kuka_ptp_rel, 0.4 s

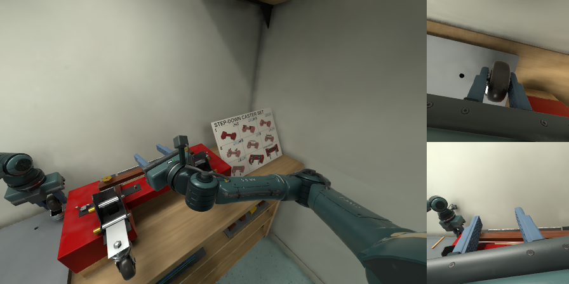R joints 61 26 -75 123 -12 -58 72, 487 64 284, 82 57 0, 57 -82 0, 56. L joints 89 52 -102 64 90 -69 33, 582 436 70, 17 6 -98, 34 -94 0, 32. Torso joints 431. Base. Head -15 31. Camera 116 -24 522, 83 -23 -52, -27 -96 0

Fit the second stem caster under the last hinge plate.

R: PTP_REL {A1 -0.45, A2 0.11, A3 -0.17, A4 -0.04, A5 -0.63, A6 0.22, A7 0.20}
L: PTP_REL {A1 5.61, A2 1.23, A3 0.78, A4 2.83, A5 1.26, A6 -5.66, A7 -3.83}
L: GRIP(0.0)
SET_torso({t1 3.1})
